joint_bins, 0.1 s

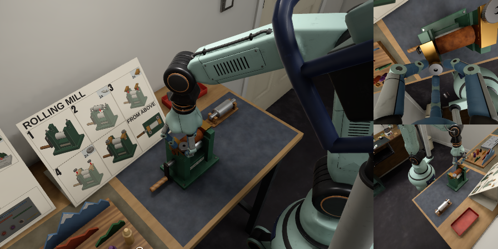R joints -16 -2 112 -3 60 168, 359 101 181, 0 0 -100, -87 -49 0, 36, tips 0 -26 147, 22 13 147, -22 13 146. Torso joints 241. Base. Camera 47 519 820, 40 -56 -73, -81 -59 0

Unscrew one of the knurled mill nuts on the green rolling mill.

128 128 128 128 128 126 48 128 130 128 126 127 128 130 127 128 128 128 128 128
